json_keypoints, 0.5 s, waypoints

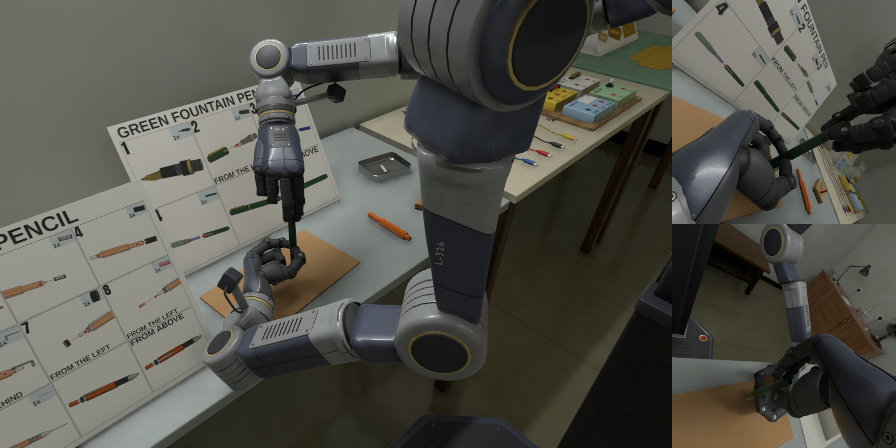R 411 163 176, -9 10 -99, -84 53 13, 14, tips 15 32 125, 23 61 125, 7 61 125, -10 40 66, -22 39 60. L 408 159 98, 3 -100 6, -99 -3 11, 0, tips 18 -35 106, 19 -55 108, 6 -45 63, -10 -43 57, -20 -38 54. Base. Camera -101 520 611, 60 -53 -60, -66 -75 0
{"right": {"points": [422.0, 151.2, 294.7, 425.4, 154.4, 173.7, 397.3, 172.4, 178.0], "thumb": [15.3, 32.2, 124.6], "index": [23.5, 60.8, 125.5], "middle": [6.6, 60.9, 124.9], "ring": [-10.0, 40.1, 65.8], "little": [-21.6, 38.7, 59.7]}, "left": {"points": [403.7, 278.9, 91.6, 397.9, 158.8, 99.4, 417.9, 159.4, 97.2], "thumb": [17.9, -35.0, 106.0], "index": [19.3, -55.4, 108.4], "middle": [6.4, -44.9, 62.9], "ring": [-9.8, -42.8, 56.8], "little": [-20.1, -38.1, 54.0]}, "base": [0.0, 0.0, 0.000]}

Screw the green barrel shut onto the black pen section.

{"right": {"points": [422.3, 151.1, 294.3, 421.3, 156.9, 173.9, 402.2, 169.2, 176.9], "thumb": [15.4, 38.7, 124.6], "index": [23.5, 55.0, 125.5], "middle": [6.6, 57.4, 124.9], "ring": [-10.0, 40.4, 65.4], "little": [-21.4, 38.7, 59.7]}, "left": {"points": [403.9, 278.6, 91.6, 398.2, 158.6, 99.3, 418.0, 159.1, 97.2], "thumb": [19.7, -53.8, 95.5], "index": [22.3, -38.5, 95.7], "middle": [6.4, -45.0, 63.5], "ring": [-10.2, -42.3, 56.7], "little": [-19.3, -38.1, 54.4]}, "base": [-0.2, -0.2, 0.000]}
